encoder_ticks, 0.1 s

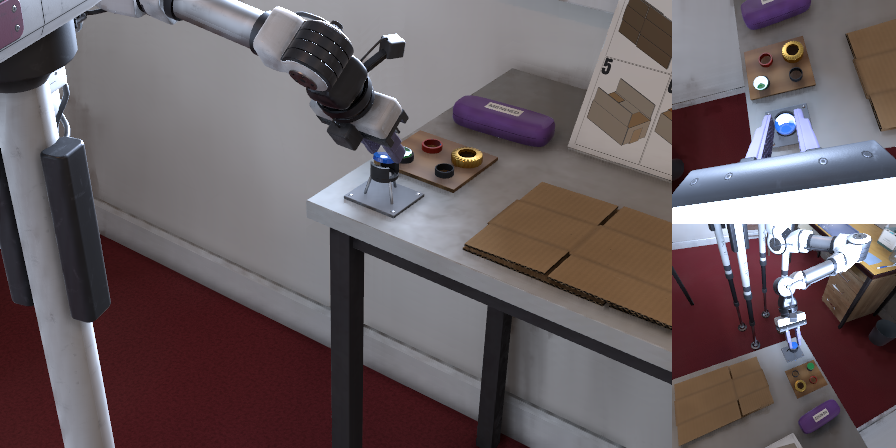R joints -29 101 92 129 120 80 -90, 672 -254 77, 58 -16 -80, -26 -96 0, 29. Torso joints 555. Base. Camera -542 -717 785, 77 34 -54, 40 -92 -1
1721,3195,3091,3514,3413,2959,1022,29,555,0,0,2048

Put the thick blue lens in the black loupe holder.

1722,3191,3098,3514,3421,2957,1019,23,555,0,0,2048
